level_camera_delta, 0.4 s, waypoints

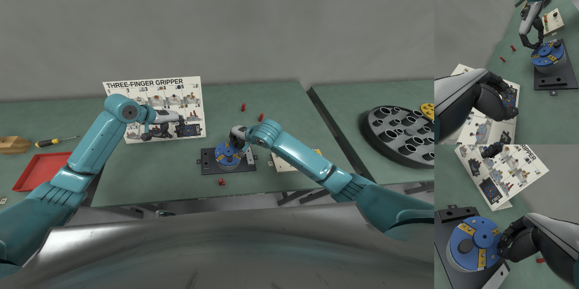R 87 547 340, 1 100 0, -47 1 88, 13, tips 13 32 125, 24 61 124, 6 60 125. L -173 480 358, 0 100 0, -71 0 -70, 30, tips 15 -24 124, 24 -70 125, 6 -69 125. Base. Camera 651, 0 85 53, 100 0 0

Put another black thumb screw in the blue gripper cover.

R499501500501569501502t500499500i500501500m500501500 L500500500500500500500t500500500i500500500m500499500 B500500500
